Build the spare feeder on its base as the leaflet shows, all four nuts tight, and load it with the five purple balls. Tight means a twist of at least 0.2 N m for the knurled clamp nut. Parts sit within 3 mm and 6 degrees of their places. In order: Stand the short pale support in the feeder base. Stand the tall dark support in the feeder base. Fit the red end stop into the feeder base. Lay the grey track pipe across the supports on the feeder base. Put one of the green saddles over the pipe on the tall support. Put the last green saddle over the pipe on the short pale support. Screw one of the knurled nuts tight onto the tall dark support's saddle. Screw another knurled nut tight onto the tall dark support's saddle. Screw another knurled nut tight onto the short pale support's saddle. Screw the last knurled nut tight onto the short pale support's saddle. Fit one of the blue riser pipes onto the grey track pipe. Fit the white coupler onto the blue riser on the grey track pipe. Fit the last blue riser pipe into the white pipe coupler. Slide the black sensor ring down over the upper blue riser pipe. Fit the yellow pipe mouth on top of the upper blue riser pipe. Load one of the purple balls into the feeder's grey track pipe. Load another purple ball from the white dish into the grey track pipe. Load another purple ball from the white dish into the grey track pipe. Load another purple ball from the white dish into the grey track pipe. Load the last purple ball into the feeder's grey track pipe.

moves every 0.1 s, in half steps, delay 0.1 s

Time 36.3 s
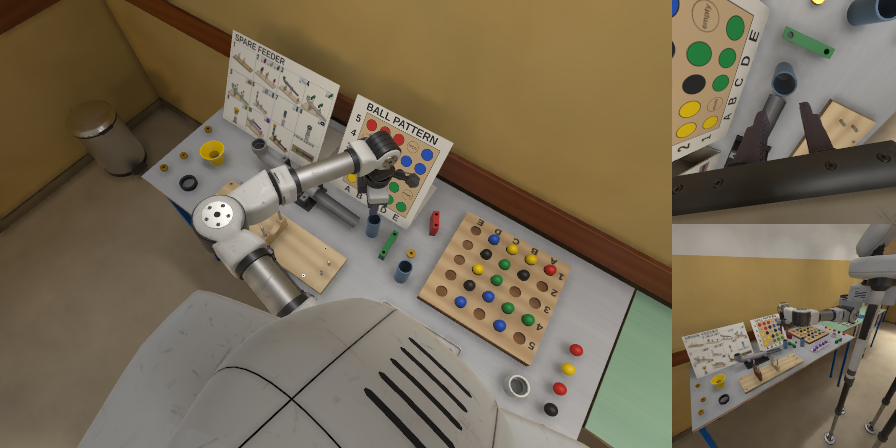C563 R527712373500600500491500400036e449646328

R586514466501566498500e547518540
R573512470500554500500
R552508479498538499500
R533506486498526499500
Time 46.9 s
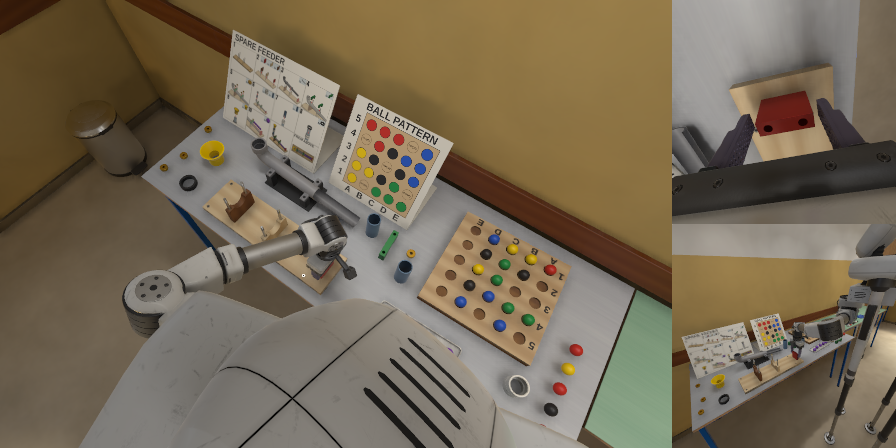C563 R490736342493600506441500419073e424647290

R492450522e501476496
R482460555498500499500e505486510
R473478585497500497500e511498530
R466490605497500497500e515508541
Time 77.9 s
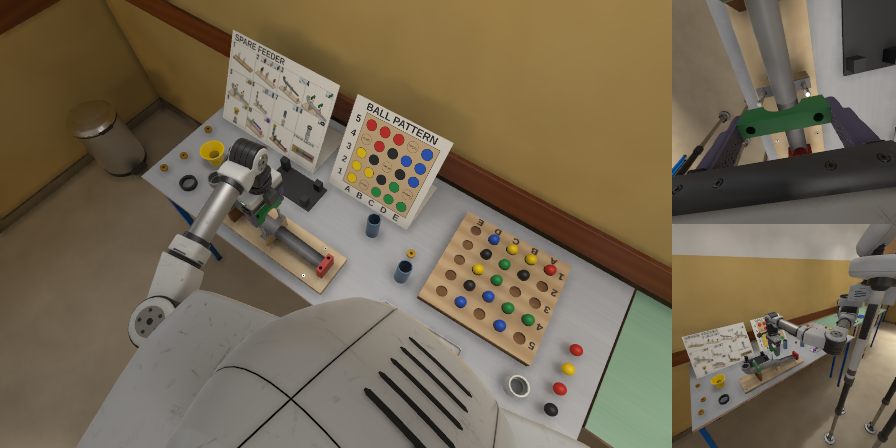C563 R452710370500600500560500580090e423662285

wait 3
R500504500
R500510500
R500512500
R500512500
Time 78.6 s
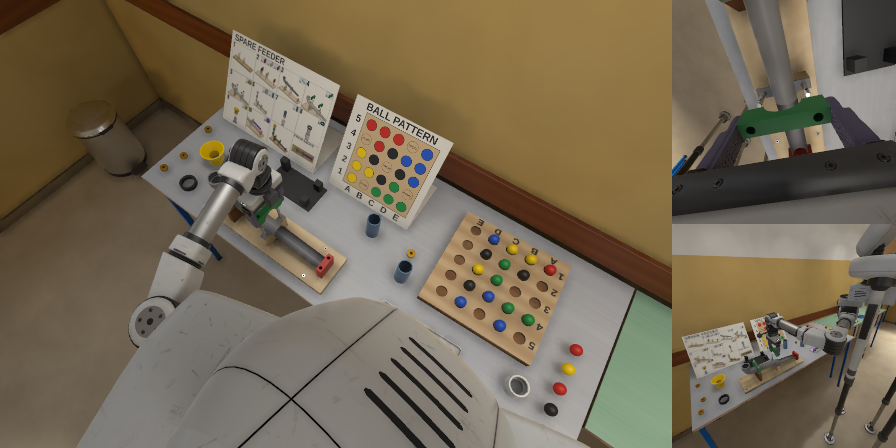C563 R452711370500600500560500580090e423663285

R500512500
R500512500502500501500
R500512500
R500510500
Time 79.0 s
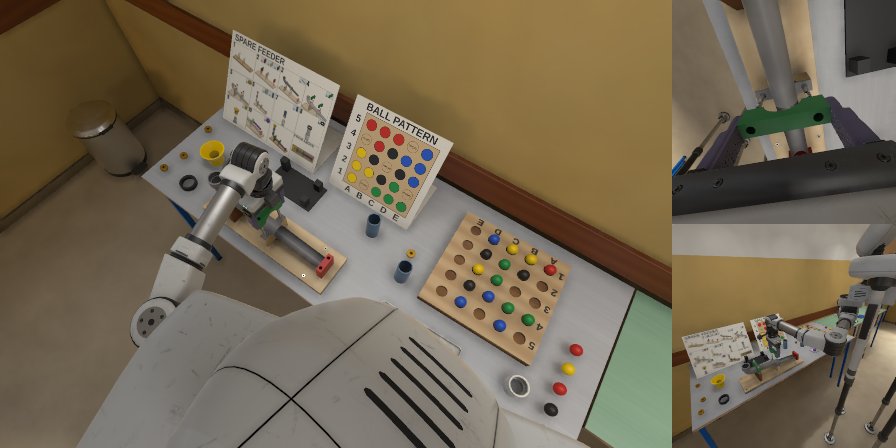C563 R452714370500600501560500580090e423664284

R498510499
R498512499
R501512498
R501512498
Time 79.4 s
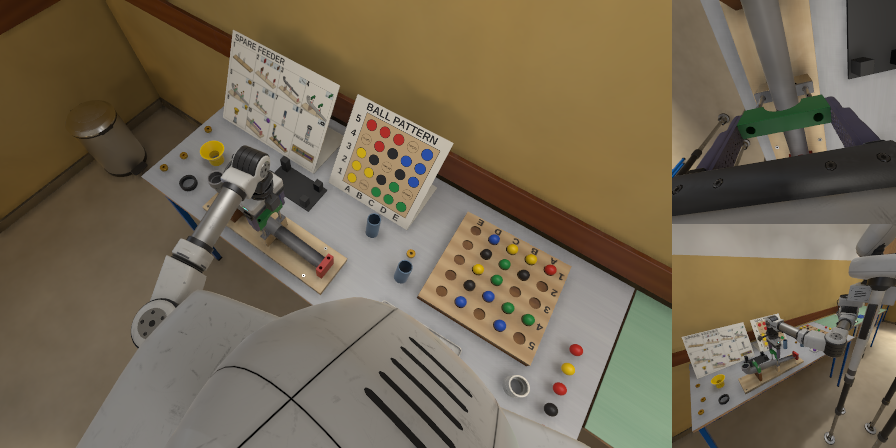C563 R452716370500600501560500580090e423665284

R500512500
R500512500
R502508501
hold
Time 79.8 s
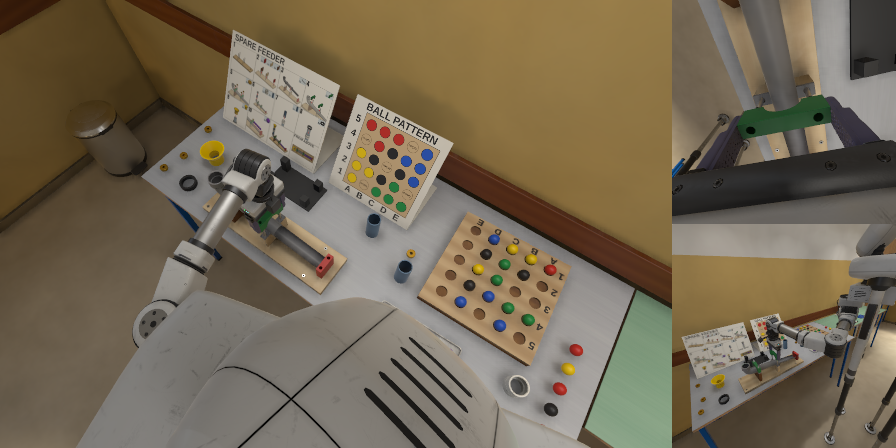C563 R452719369500600501560500580090e423666284

R500500500
hold
R500502500
R500510500
R500522500
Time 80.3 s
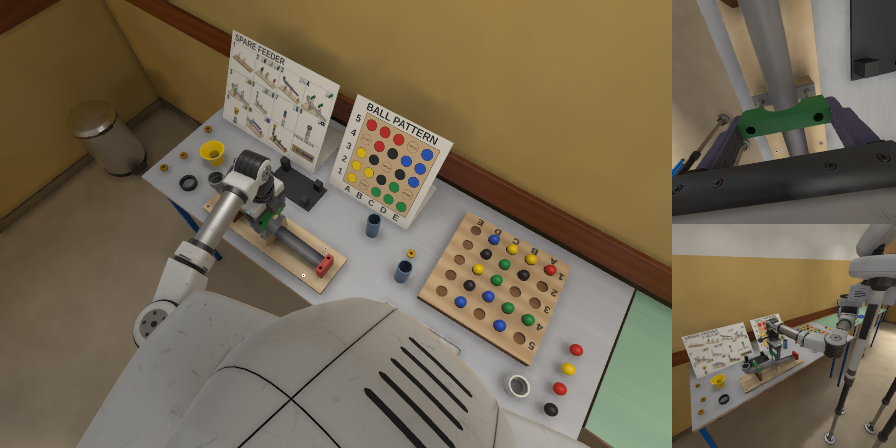C563 R452719370500600501560500580090e423666284

R500534500
R500542500
R502538501
R501530498500500500515
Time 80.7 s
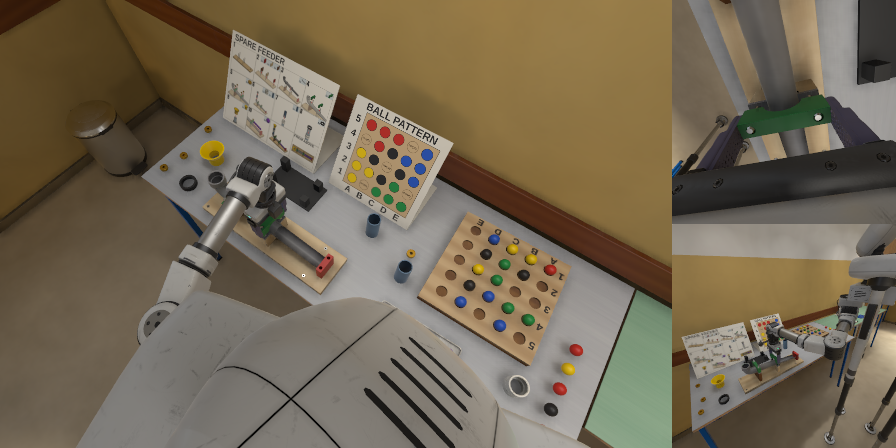C563 R452728370500600501560500580090e423670284

R501516498
hold
R502502501
hold
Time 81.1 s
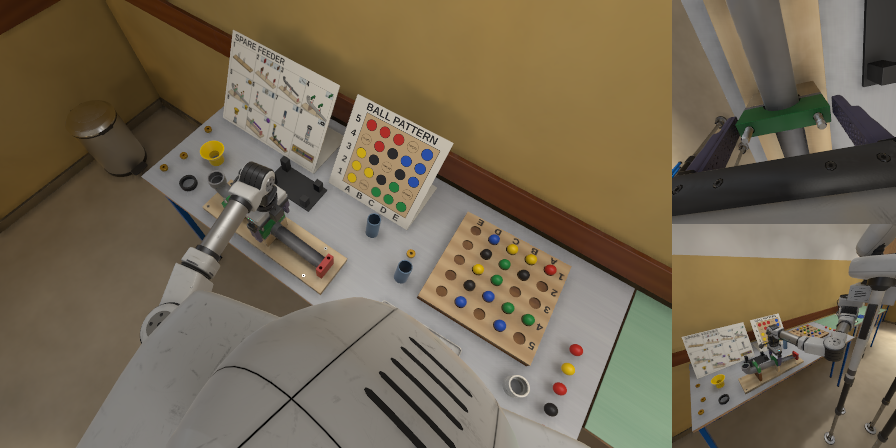C563 R452730369500600501560500580105e424671283

hold
hold
R500480500
R500460500500500500460
R503442500500500500460e498478506
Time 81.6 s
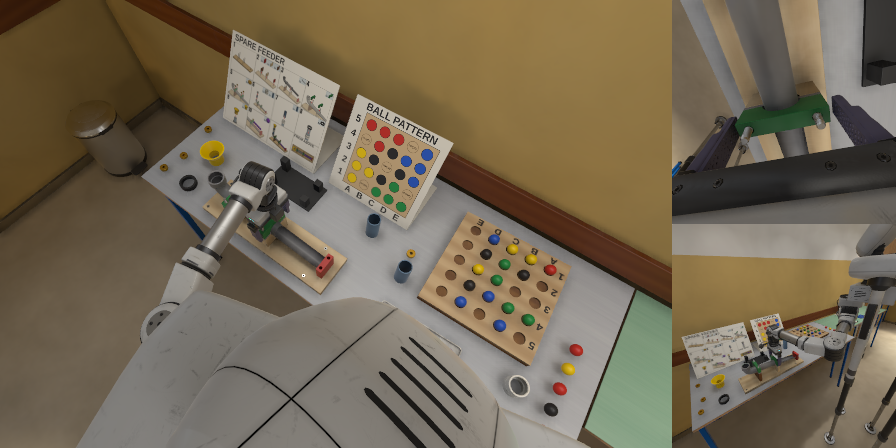C563 R452727370500600501560500580105e423669284

R515438497500504500460
R549450492500512500500
R584470487500518500460
R611488483500524500462
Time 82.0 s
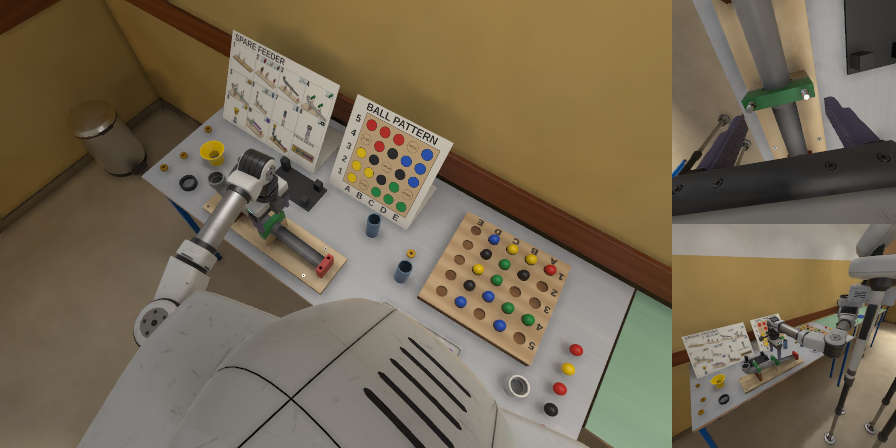C563 R459716368500600501564500577075e423665286

R622500483500528500500
R625510479498528499500
R625516479498528499500e530514564
R626520481498528499500e534520568
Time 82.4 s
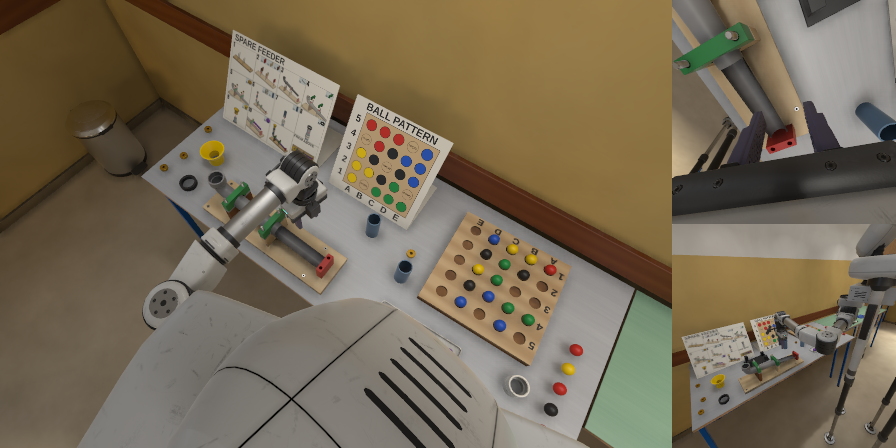C563 R485717365500600501577500563044e428666297

R626524481500528500500e540518573
R623530481500528500500e546516576
R620534481498526499500e556524576
R620536481498526499500
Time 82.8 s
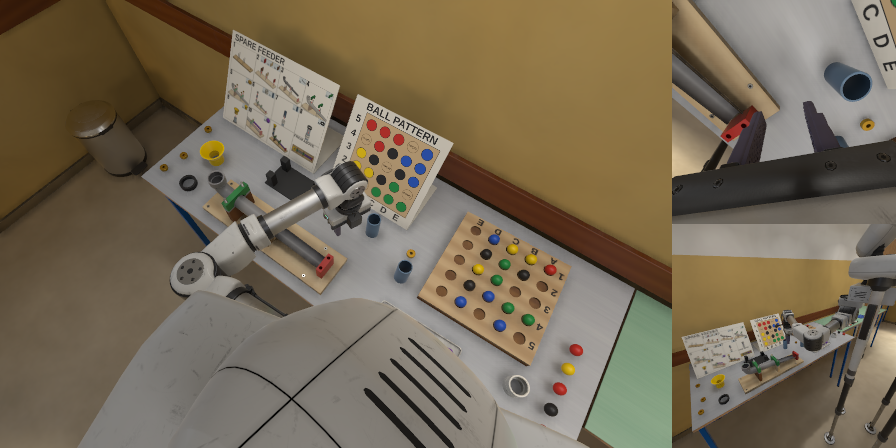C563 R511722361499600500589501546044e437670313

R620540481501526498500
R619544480501526498500
R615544482498526499500
R601540486498524499500
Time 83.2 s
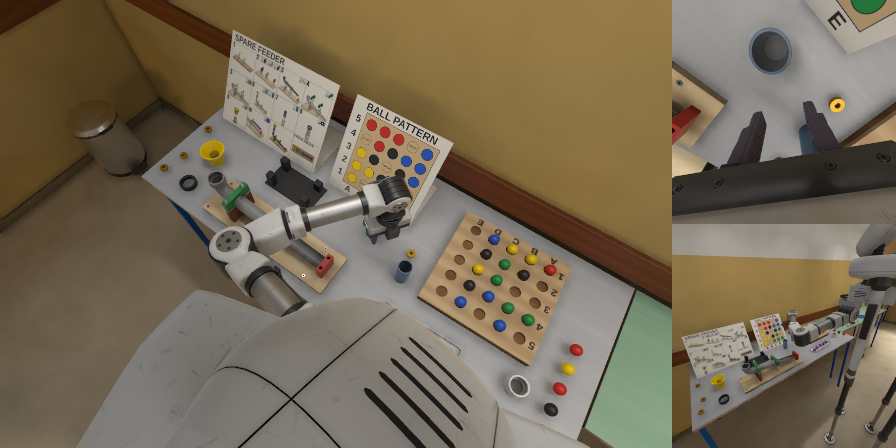C563 R536731357499600500596500528044e453675329

R584536487501520498500
R559526489501514498500
R538518493500508500500
R518508497
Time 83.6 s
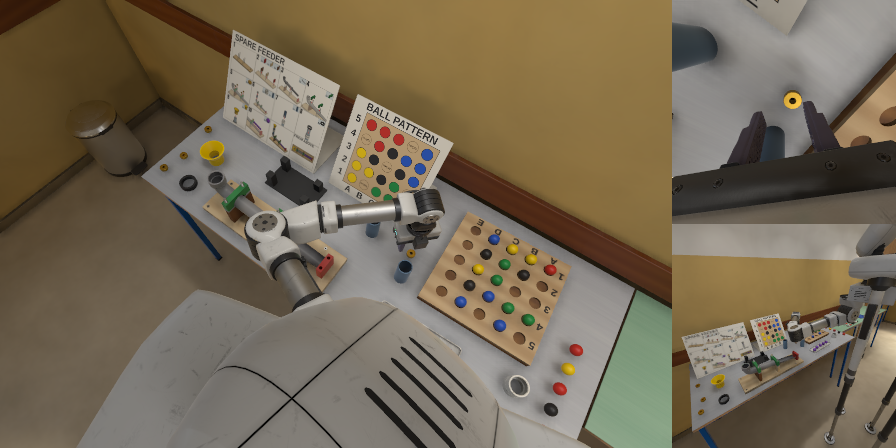C563 R552738355500600500599500516044e465677336

hold
hold
hold
R499512502
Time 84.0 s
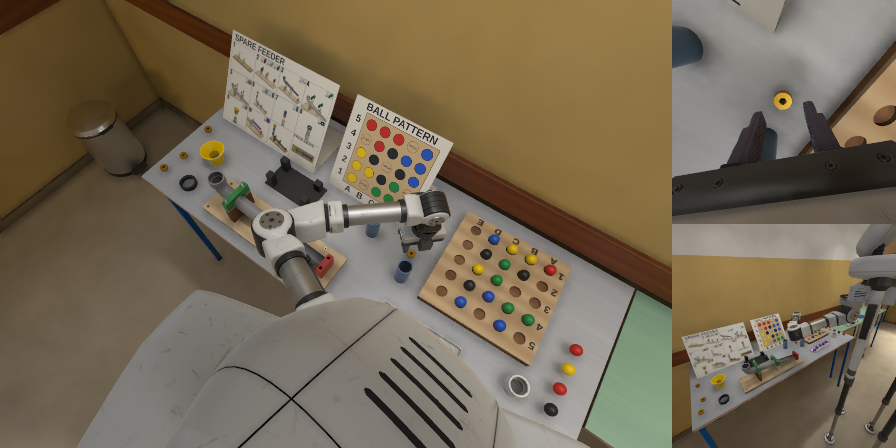C563 R553738355499600500599501515044e465678336

R499526502
R498542499e499526492
R498548499
R500540500
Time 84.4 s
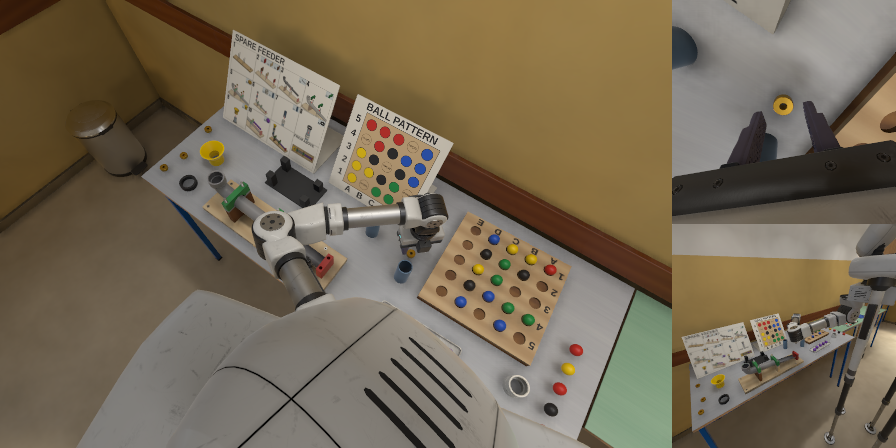C563 R553745355499600500599501515044e465682335

R500526500
R500514500
hold
R500500500
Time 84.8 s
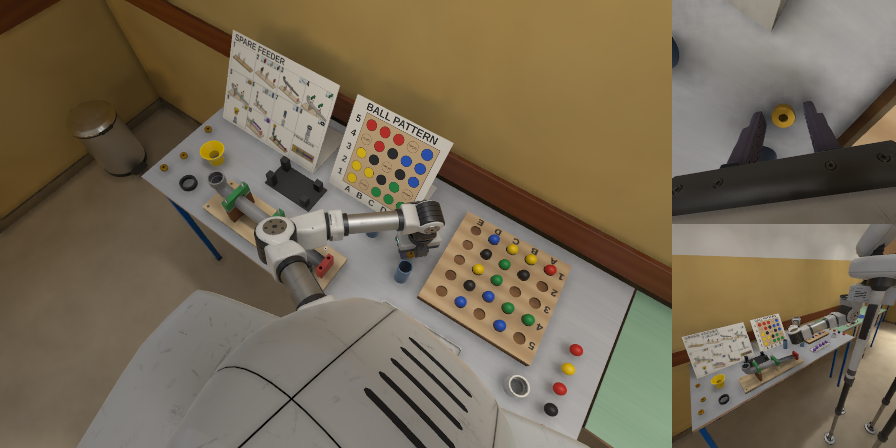C563 R553750355499600500599501515044e466683335

R500500500501502498460
R500500500500500500460
R500500500500500500460
hold
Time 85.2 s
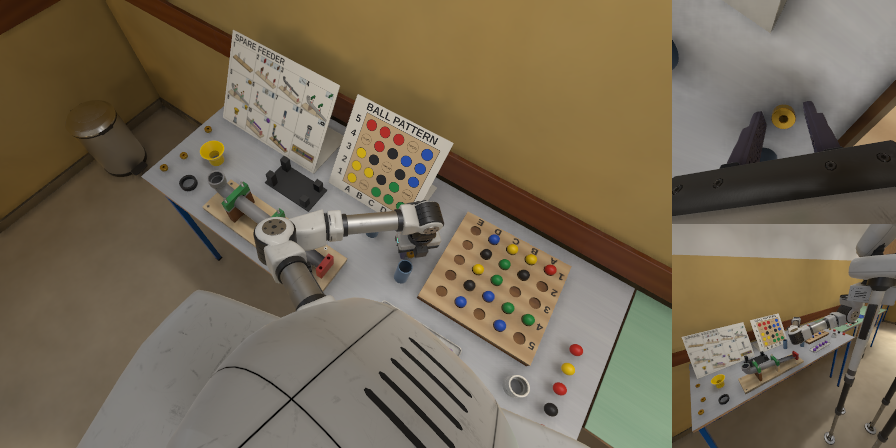C563 R553750355500600500599500515044e466683335

hold
R500500500500500500467
hold
hold
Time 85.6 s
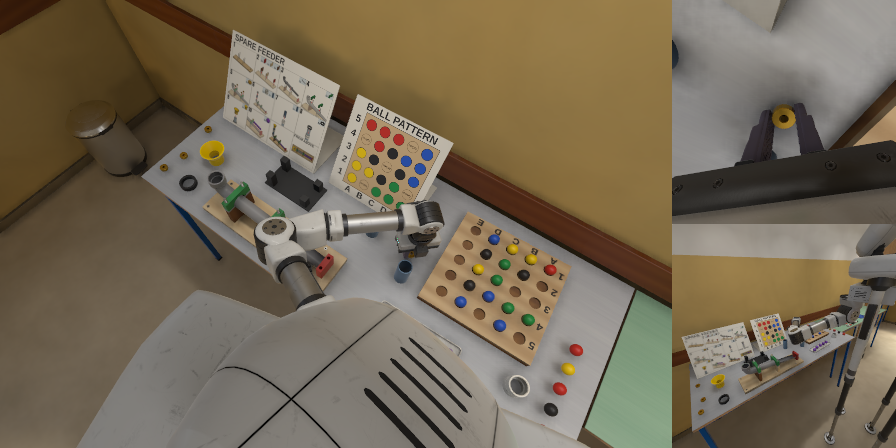C563 R553750355500600500599500515025e465683335

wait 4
R500482500
R497460500500498500500
R486430504500494500500
R471410507500486500500
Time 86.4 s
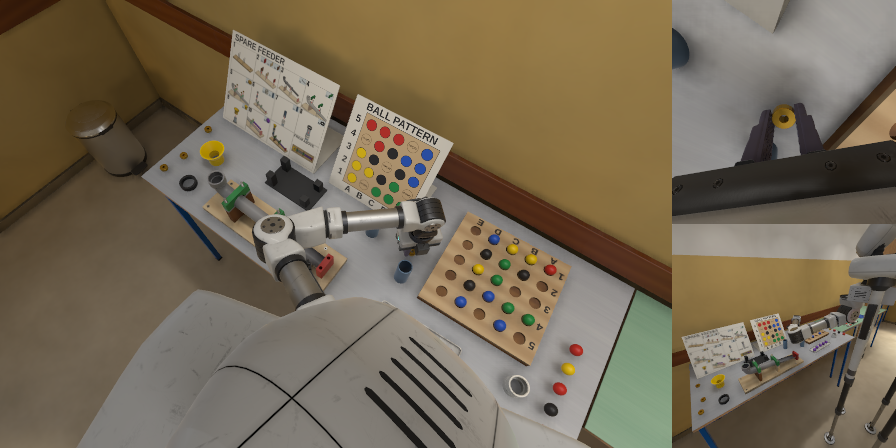C563 R552742355500600500599500517025e464680335

R444408513500472500500
R419422518500458500500
R401444524499448502500e426484448
R392464526499444502500
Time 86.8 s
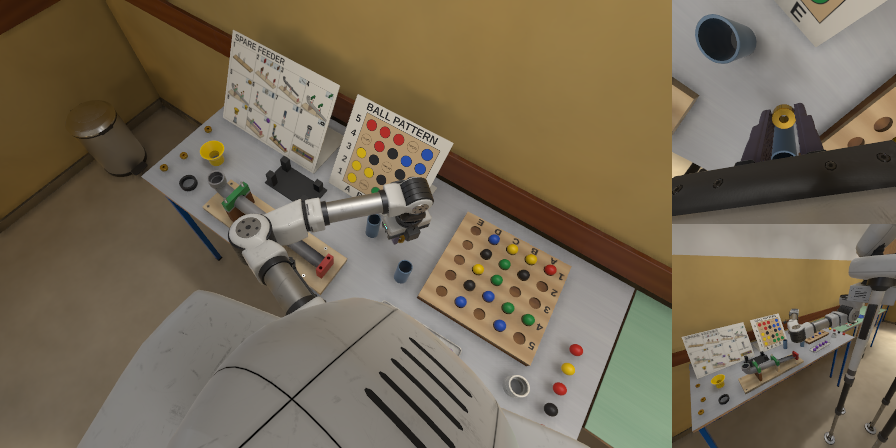C563 R537725358500600501590500543025e452673328

R387478528499442502500
R386482527500442500500
R386484527500442500500
R386486527500442500500
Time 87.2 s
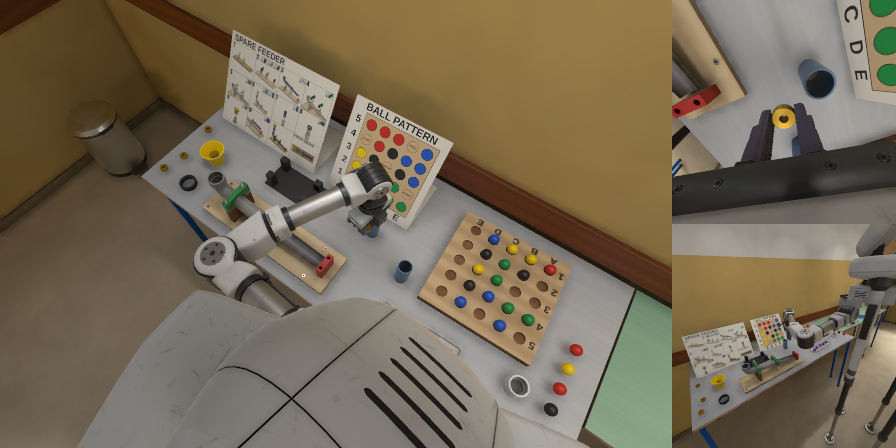C563 R513721364500600500565500576025e438672314

R386486527500442500500
R386484527499442502500e465498445
R387484525500442503500
R389484526502442501500
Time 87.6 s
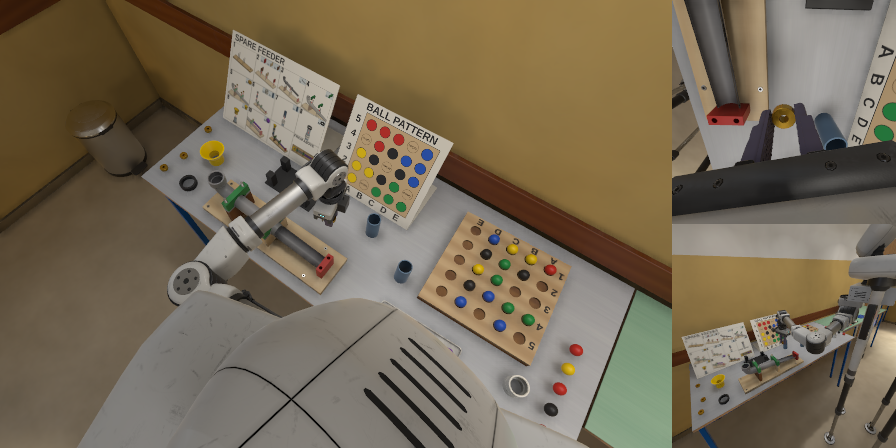C563 R492718369500600500532500595025e432671304

R386484527502442501500
R386484527500442500500
R386486527499442502500
R386486527499440502500
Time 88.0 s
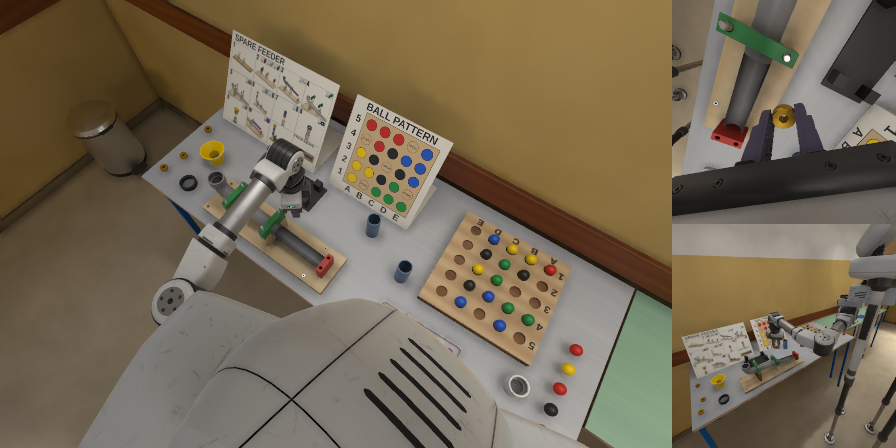C563 R468715374500600500490500600025e427669295

R386484527502440501500
R386484527502442501500
R387484525500442503500e498490499
R390484525500444503500
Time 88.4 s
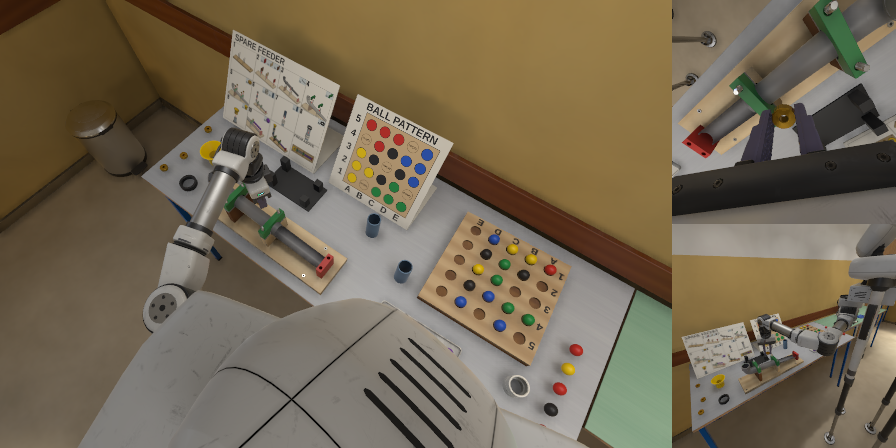C563 R441711380500600500445500583025e425666292

R403488522502450501500
R419488521500458500500
R443492515500470500500
R464494512500482503500
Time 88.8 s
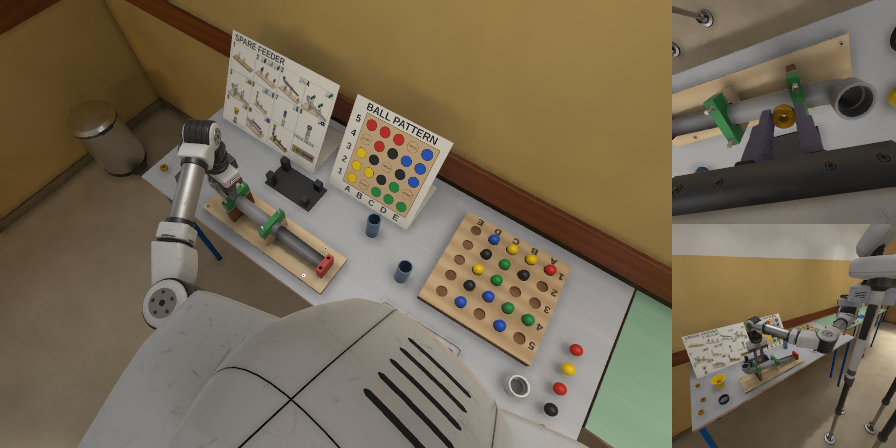C563 R424709383501600499423501564025e426664294

R482498506500492503500
hold
hold
hold
R500502497
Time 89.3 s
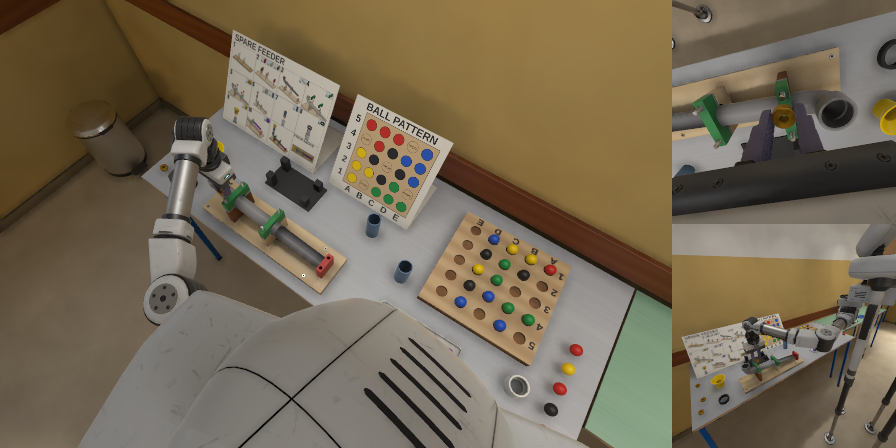C563 R421708384499600500420500559025e426663295

R498506496
R498510496
R497510497
R497510497
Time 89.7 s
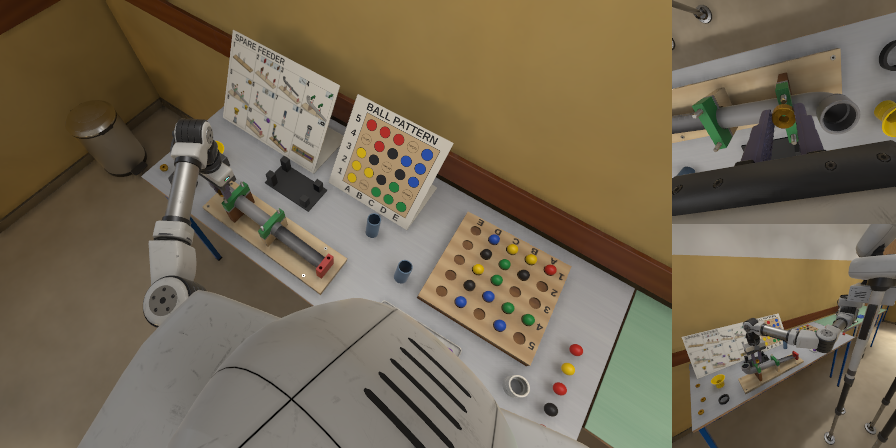C563 R421710384500600500420500560025e426664294

R497510497501500498500
R498512496
R500512497
R498512499
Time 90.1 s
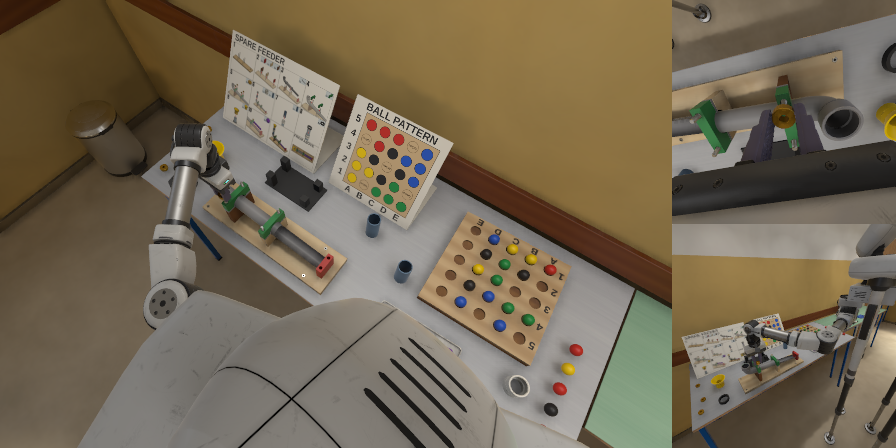C563 R420713383500600500420500560025e426665293

R500510500
R500512500
R500512500
R498512499
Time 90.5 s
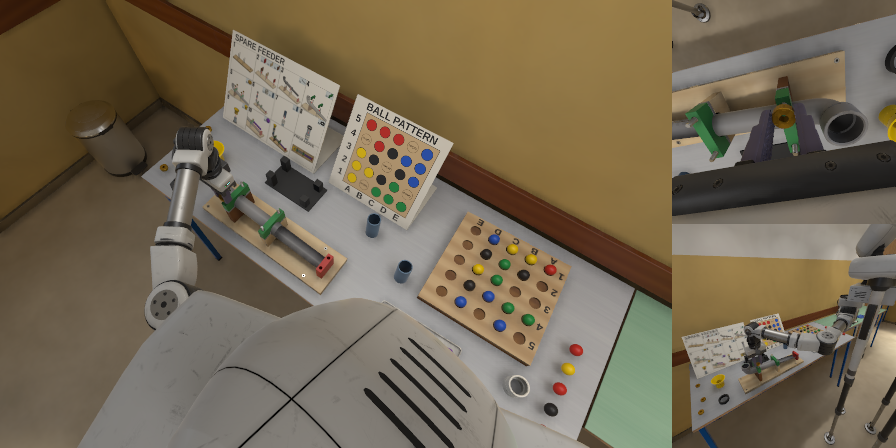C563 R420715383500600500420500560025e426666293

R500512500
R500512500
R500510500
R500510500
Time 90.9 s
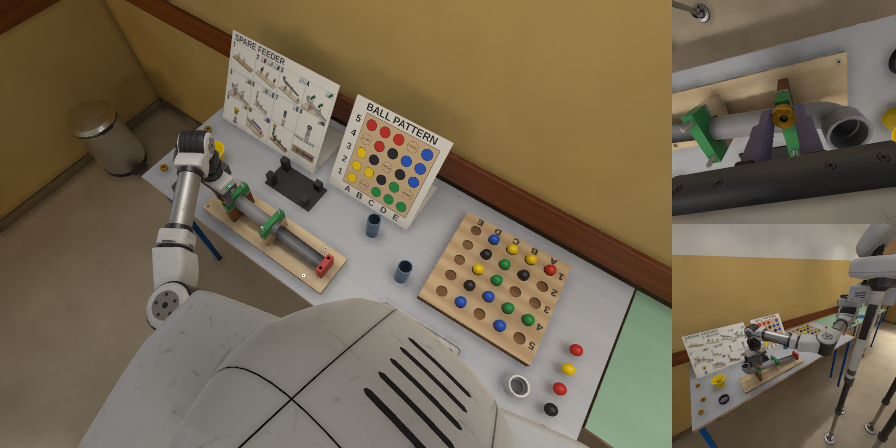C563 R420718383500600500420500560025e426667293

R500512500
hold
R500500500
hold
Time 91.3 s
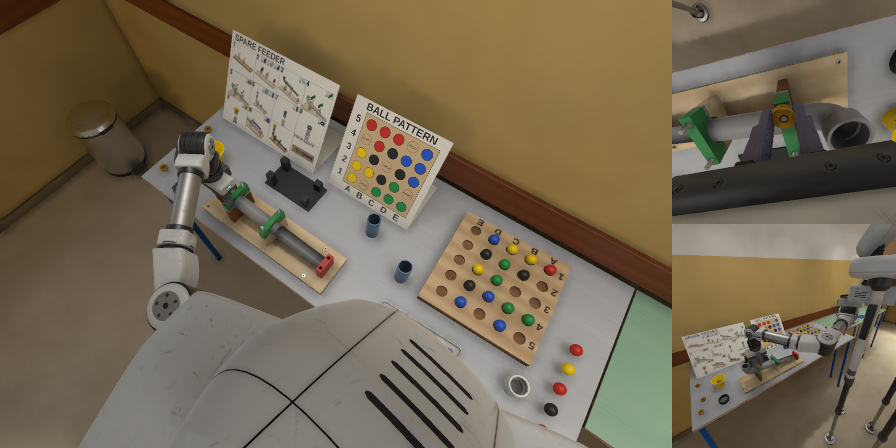C563 R420718383500600500420500560025e426667293

hold
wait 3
R501500498500504500500
R503502500500524500500
R503502500500552500500
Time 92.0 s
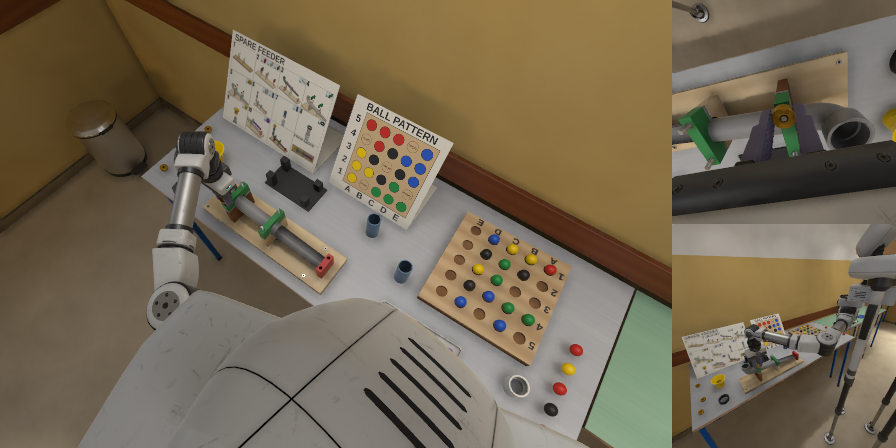C563 R420718383500600500421500562025e426667293

R501502498498582499500
R501502498498604499500
R501502498498614499500
R501502498498614499500
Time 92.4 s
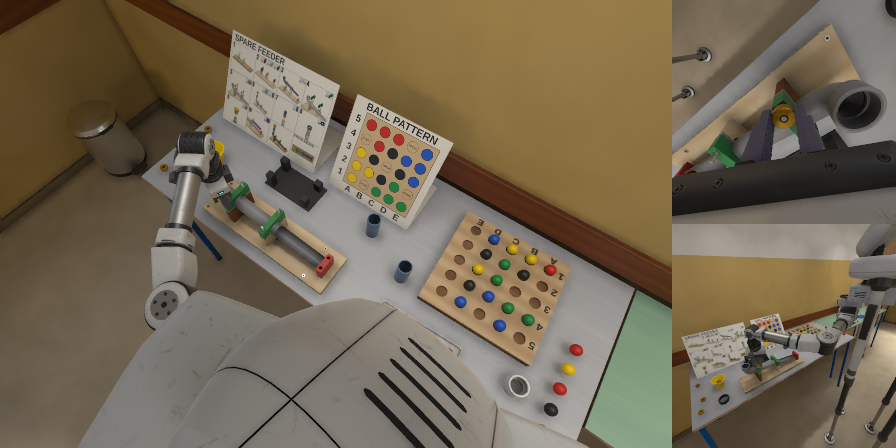C563 R420718383500600500472500596025e426665293

R501502498498614499500
R503502500498614499500
R503502500498616499500
R501502498498616499500e500500503
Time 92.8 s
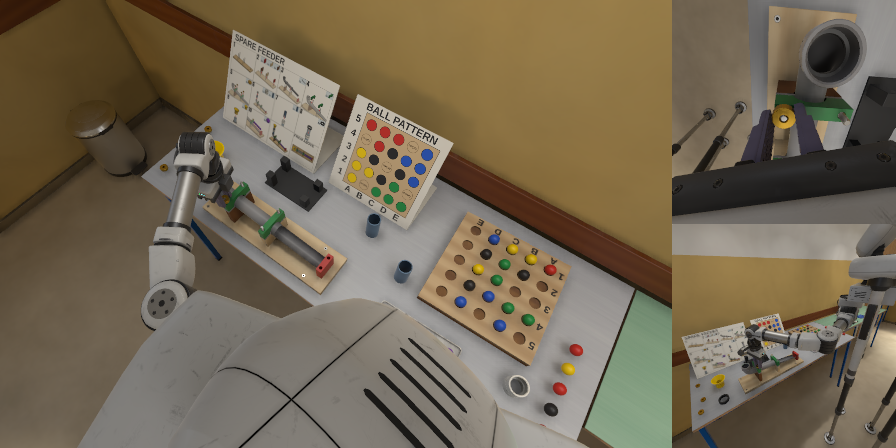C563 R420718383500600500551500586025e425663292

R501502498498616499500
R503502500498614499500
R503502500498614499500
R503502500498614499500
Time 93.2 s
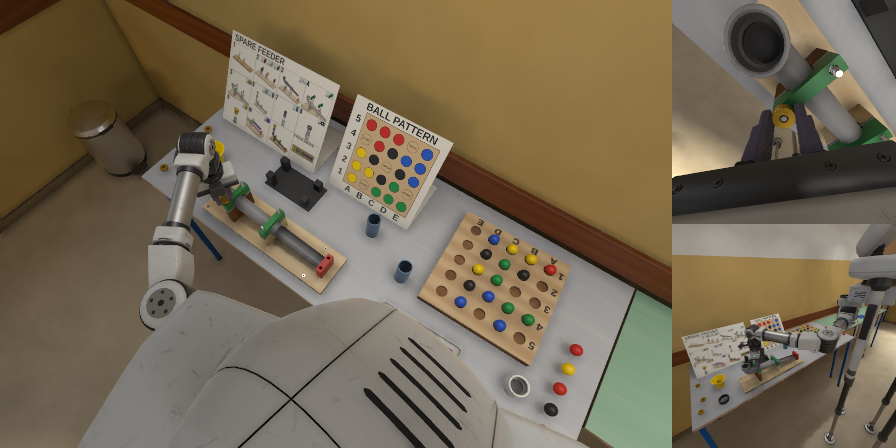C563 R420718383500600501598500520025e425662292

R503502500498616499500
R503502500498616499500
R503502500498616499500e500500503
R503502500498614499500
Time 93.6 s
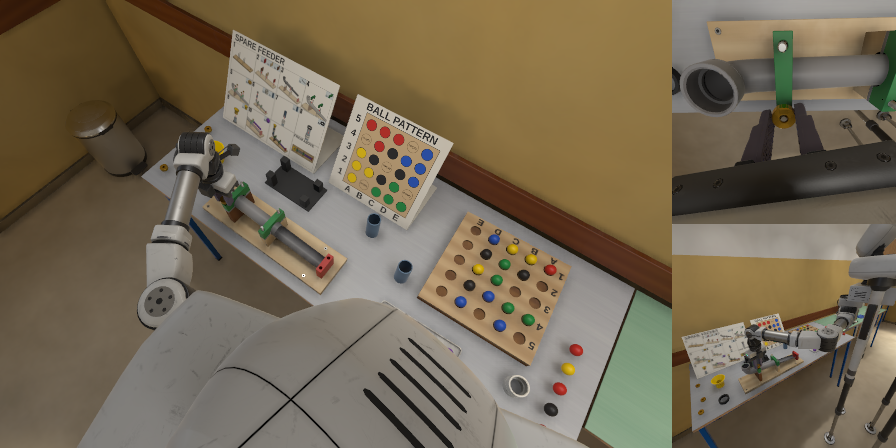C563 R420718383500600501581501441025e425661292

R503502500498614499500
R503502500498614499500
R503502500498616499500
R503502500498616499500
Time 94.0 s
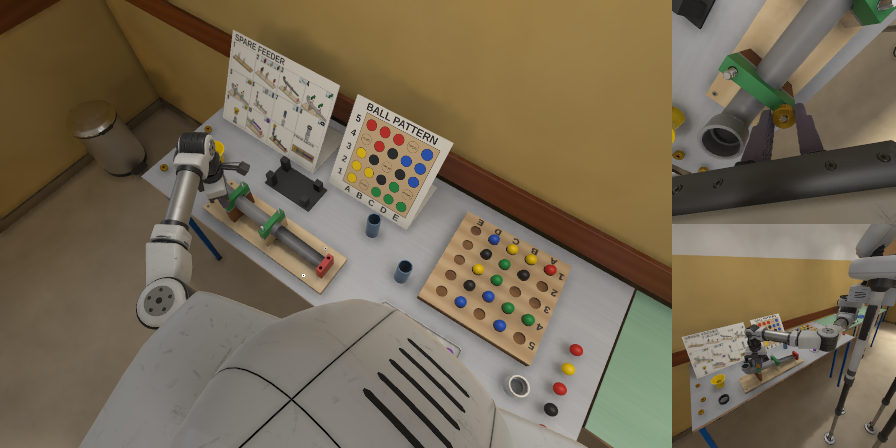C563 R420718383500600501521501402025e425660292

R503502500498616499500
R503502500498614499500e502504501
R503502500497614500500
R503502500497608500500
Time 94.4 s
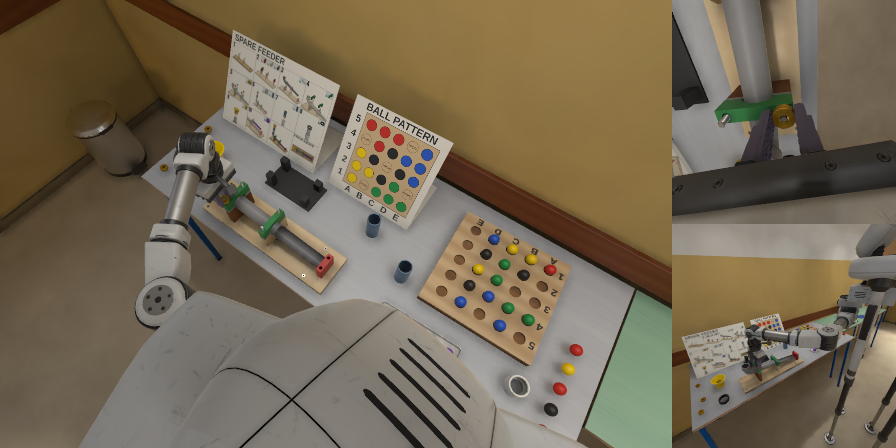C563 R420718383500600501442501419025e425660292

R503502500498578499500
R503502500498542499511
R503502500498518499500
R503502500498508499500
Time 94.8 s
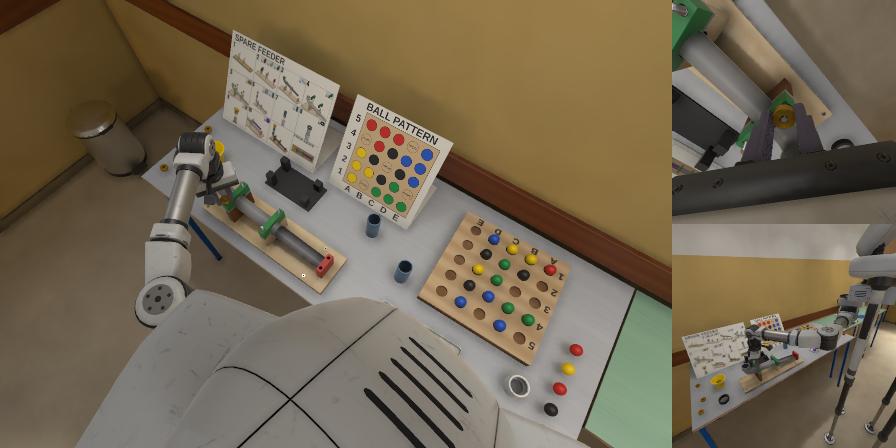C563 R420718383500600501407500463025e425659292

hold
hold
R498500499500500500500
hold
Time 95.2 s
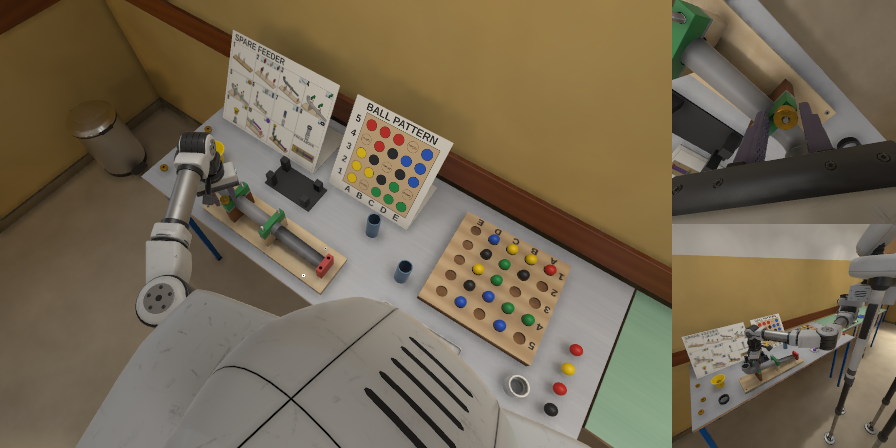C563 R420718383500600500406500466036e425659293

hold
hold
R500500500500476500500
R500500500500450500500
R500500500502422501500
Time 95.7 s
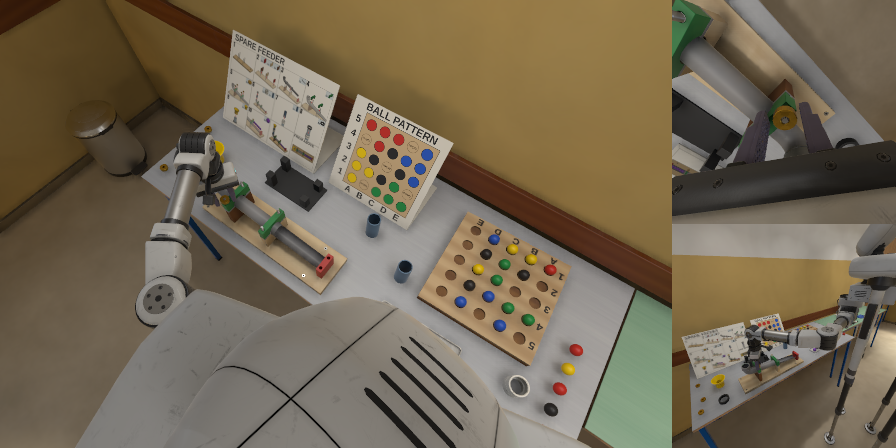C563 R420718383500600500410500456036e425659293

R500500500502404501500
R500498500500394500500
R500498500500392500500e502512501
R500500500500392500500
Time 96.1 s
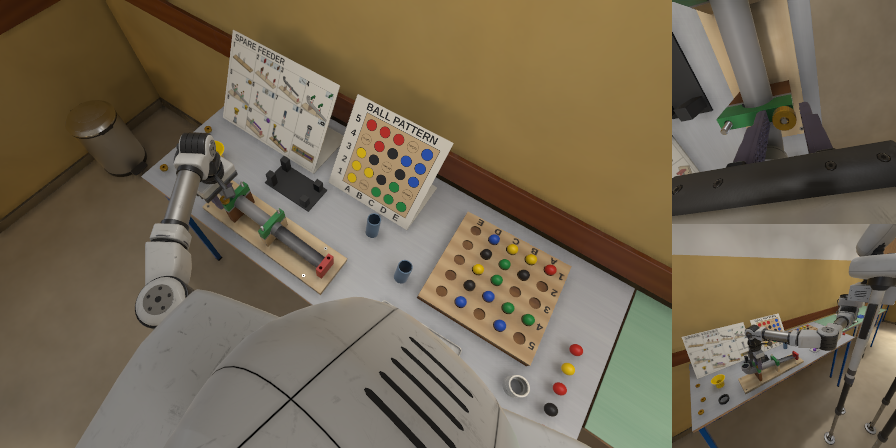C563 R420718383500600500459500409036e425660292

R500502500502392501500
R499500502500392503500
R500498500500392500500
R500498500500392500500
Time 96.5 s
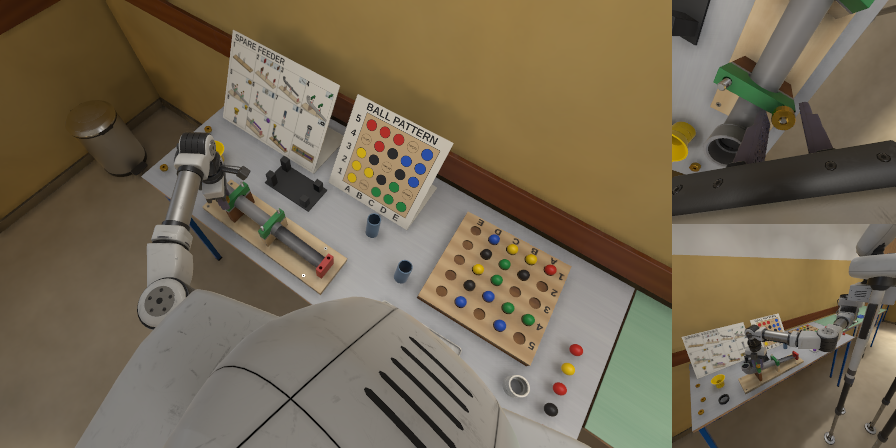C563 R420718383500600500526500403036e425661293

R500500500502392501500
R500500500502392501500
R500500500500392500500
R500500500500392500500
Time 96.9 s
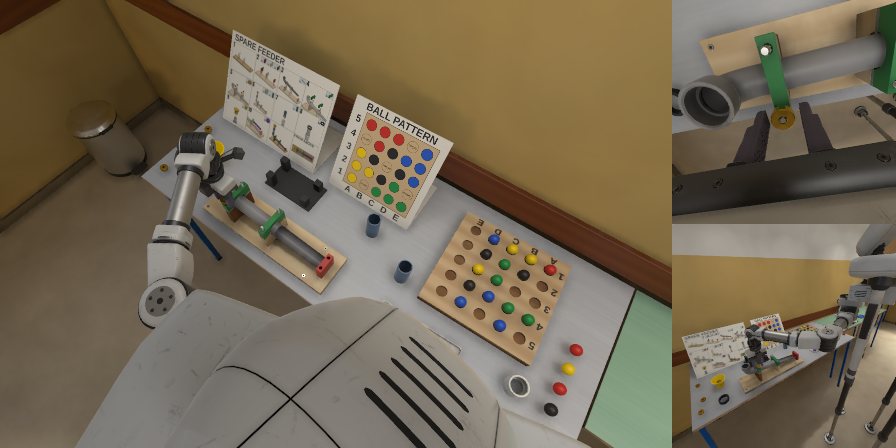C563 R420718383500600500591500459036e425662293

R502500501502392501500
R500500500502392501500
R500500500500392500500
R500500500500392500500
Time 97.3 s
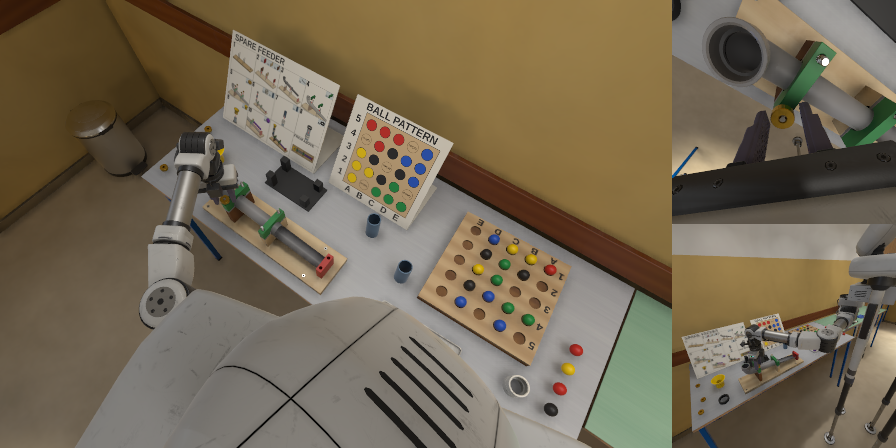C563 R420718383500600500594500535036e425663293

R500500500502392501500
R500500500502392501500e500512500
R500500500500392500500
R500500500500392500500
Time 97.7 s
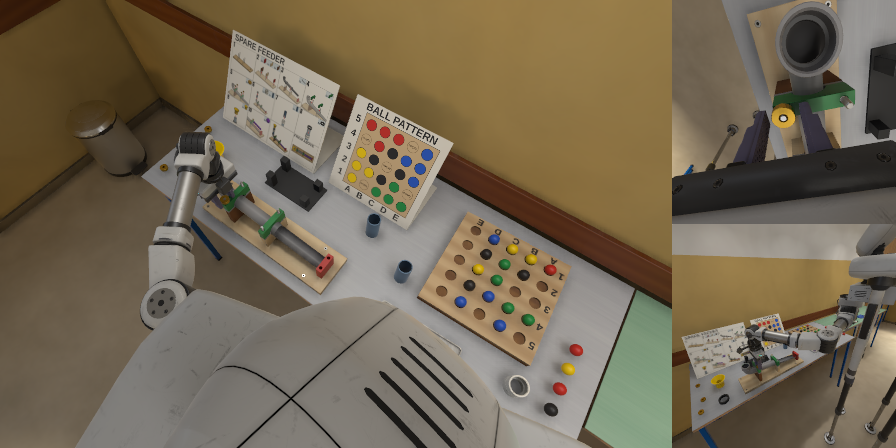C563 R420718383500600501550500586036e425664292

R500500500499392502500
R500500500499392502500
R500500500502392501500
R500500500502392501500
